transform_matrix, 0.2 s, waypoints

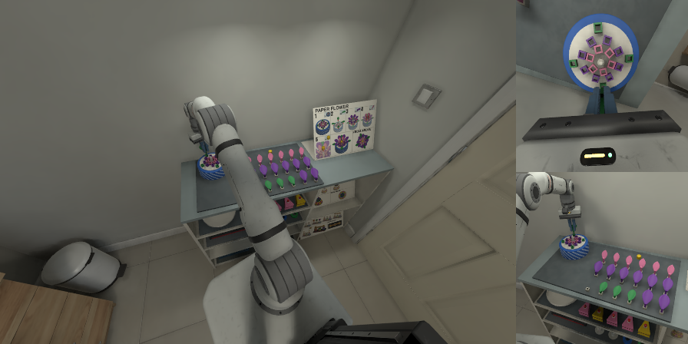R 756 -17 124, -3 0 -100, -18 98 0, 7. Camera -8 109 724, 58 -35 -73, -51 -86 0
matrix: -0.983 -0.180 -0.029 0.756 -0.180 0.984 -0.002 -0.017 0.029 0.003 -1.000 0.124; gripper: 0.007

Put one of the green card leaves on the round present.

matrix: -0.985 -0.170 -0.028 0.755 -0.170 0.985 -0.002 -0.015 0.028 0.003 -1.000 0.110; gripper: 0.000
